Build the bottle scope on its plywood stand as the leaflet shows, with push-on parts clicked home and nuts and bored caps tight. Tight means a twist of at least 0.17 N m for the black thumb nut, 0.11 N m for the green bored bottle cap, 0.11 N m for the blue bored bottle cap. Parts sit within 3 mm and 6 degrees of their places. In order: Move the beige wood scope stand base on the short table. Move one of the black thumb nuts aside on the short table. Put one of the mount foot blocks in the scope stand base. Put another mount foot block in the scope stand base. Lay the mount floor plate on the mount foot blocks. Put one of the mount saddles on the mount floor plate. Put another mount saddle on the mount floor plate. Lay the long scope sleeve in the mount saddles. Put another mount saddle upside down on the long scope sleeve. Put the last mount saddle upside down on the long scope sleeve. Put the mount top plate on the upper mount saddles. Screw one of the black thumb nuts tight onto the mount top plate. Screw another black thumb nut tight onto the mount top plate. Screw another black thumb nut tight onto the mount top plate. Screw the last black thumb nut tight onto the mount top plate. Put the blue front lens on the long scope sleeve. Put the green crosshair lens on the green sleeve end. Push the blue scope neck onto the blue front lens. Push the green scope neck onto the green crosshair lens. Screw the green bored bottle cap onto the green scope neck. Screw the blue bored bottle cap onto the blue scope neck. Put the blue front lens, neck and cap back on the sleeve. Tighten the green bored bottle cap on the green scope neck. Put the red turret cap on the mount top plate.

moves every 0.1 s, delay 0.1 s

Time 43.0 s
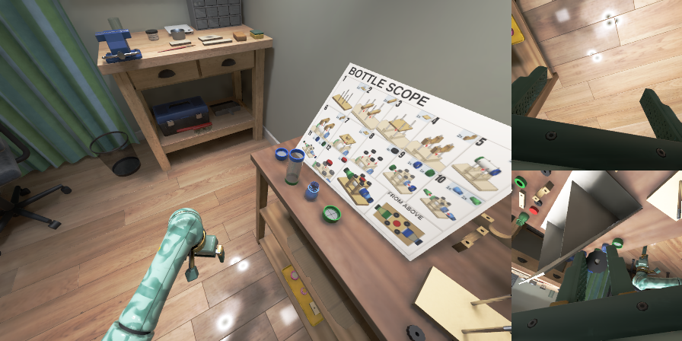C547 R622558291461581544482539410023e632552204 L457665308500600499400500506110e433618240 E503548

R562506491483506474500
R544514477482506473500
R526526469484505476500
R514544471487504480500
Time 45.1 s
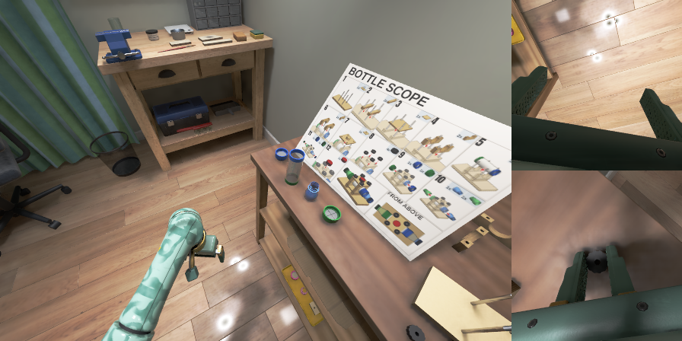C547 R648614267537593494482501402023e628559199 L457665308500600499400500506110e433618240 E503548

R500505500
R500504500
R500502500
hold
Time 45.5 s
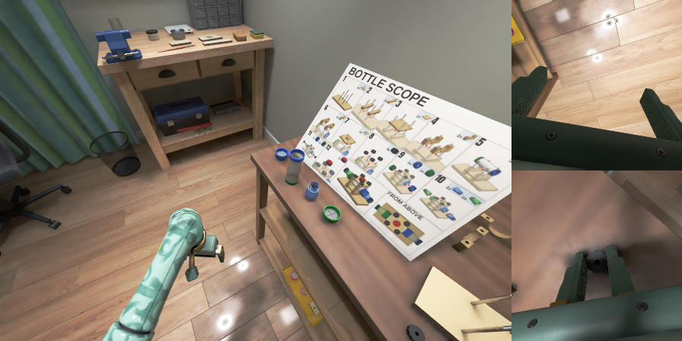C547 R649616268537593494482500402023e628559199 L457665308500600499400500506110e433618240 E503548

hold
R499500499500500500515
hold
hold
R500500500
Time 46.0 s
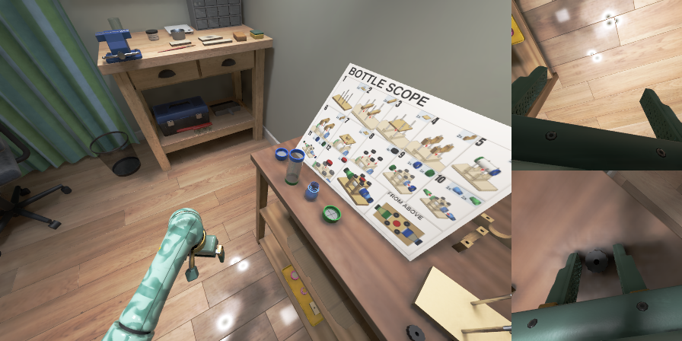C547 R648616267538592494482500402039e628559199 L457665308500600499400500506110e433618240 E503548

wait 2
Le489499504
L501500501e472496511
Le461493517
L500499500e458489521
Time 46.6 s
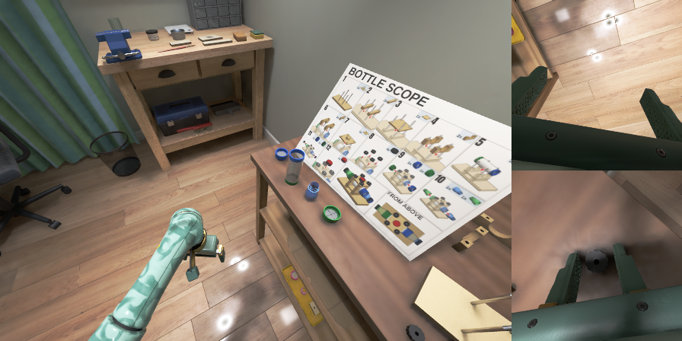C547 R648616267538592494482500402039e628559199 L457665308500600499400500506110e423616245 E503548

Le459486523
L500499500500500499500e462482526
Le466480527
Le470478528
